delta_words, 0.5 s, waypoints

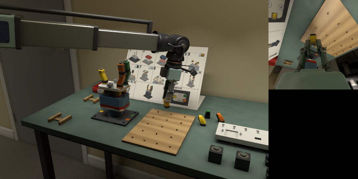R 131 369 895, -16 99 -2, 18 1 -98, 21. Base. Camera 456, -1 35 94, 100 2 0

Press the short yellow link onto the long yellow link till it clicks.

R left 84 up 85 away 50 tipaway 4 ccw 45 tipright 4 close 21 B500500500
